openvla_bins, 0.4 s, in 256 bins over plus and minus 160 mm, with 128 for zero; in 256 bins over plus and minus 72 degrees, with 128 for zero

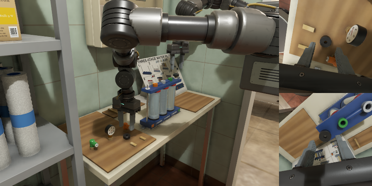R 199 -141 1071, -1 94 34, -89 14 -43, 46. L -55 137 841, -1 94 34, -84 -19 51, 46. Base. Camera 481, 1 -94 -34

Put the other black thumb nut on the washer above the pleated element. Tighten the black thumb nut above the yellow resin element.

128 157 139 128 128 128 106 128 155 138 128 128 128 106 128 128 128
